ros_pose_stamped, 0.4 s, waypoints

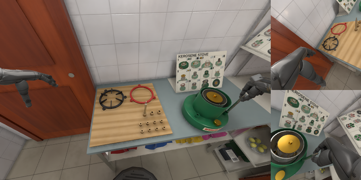R 466 -507 227, 2 -1 -100, 96 -27 3, 2, tips 15 34 125, 16 56 126, 7 45 65, -10 42 58, -22 41 53. L 332 416 313, 1 0 -100, -97 26 -1, 96, tips 15 12 123, 21 -106 124, 4 -106 125, -13 -107 122, -28 -104 102. Base. Head 5 45. Camera 71 7 631, 70 6 -71, 9 -100 0
right_pose: {position: {x: 0.4657, y: -0.5071, z: 0.2274}, orientation: {x: 0.798, y: 0.602, z: 0.008, w: 0.010}}
right_gripper: {position: 0.0016}
right_thumb: {thumb_x: 0.0153, thumb_y: 0.0338, thumb_z: 0.1247}
right_index: {index_x: 0.0159, index_y: 0.0563, index_z: 0.1262}
right_middle: {middle_x: 0.0067, middle_y: 0.0445, middle_z: 0.0650}
right_ring: {ring_x: -0.0098, ring_y: 0.0421, ring_z: 0.0581}
right_little: {little_x: -0.0217, little_y: 0.0406, little_z: 0.0530}
left_pose: {position: {x: 0.3321, y: 0.4156, z: 0.3133}, orientation: {x: -0.609, y: 0.793, z: -0.001, w: 0.003}}
left_gripper: {position: 0.0960}
left_thumb: {thumb_x: 0.0150, thumb_y: 0.0120, thumb_z: 0.1231}
left_index: {index_x: 0.0211, index_y: -0.1057, index_z: 0.1242}
left_middle: {middle_x: 0.0040, middle_y: -0.1062, middle_z: 0.1253}
left_ring: {ring_x: -0.0125, ring_y: -0.1069, ring_z: 0.1215}
left_little: {little_x: -0.0281, little_y: -0.1044, little_z: 0.1022}
base: {forward: 0.0000, left: 0.0000, turn_left: 0.000}
head: {pan: 0.087, tilt: 0.787}

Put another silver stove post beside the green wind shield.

right_pose: {position: {x: 0.4674, y: -0.5063, z: 0.2194}, orientation: {x: 0.798, y: 0.602, z: 0.013, w: 0.018}}
right_gripper: {position: 0.0000}
right_thumb: {thumb_x: 0.0159, thumb_y: 0.0412, thumb_z: 0.1229}
right_index: {index_x: 0.0169, index_y: 0.0489, index_z: 0.1238}
right_middle: {middle_x: 0.0067, middle_y: 0.0446, middle_z: 0.0650}
right_ring: {ring_x: -0.0099, ring_y: 0.0418, ring_z: 0.0583}
right_little: {little_x: -0.0213, little_y: 0.0404, little_z: 0.0538}
left_pose: {position: {x: 0.3322, y: 0.4157, z: 0.3133}, orientation: {x: -0.609, y: 0.793, z: -0.002, w: 0.002}}
left_index: {index_x: 0.0211, index_y: -0.1056, index_z: 0.1242}
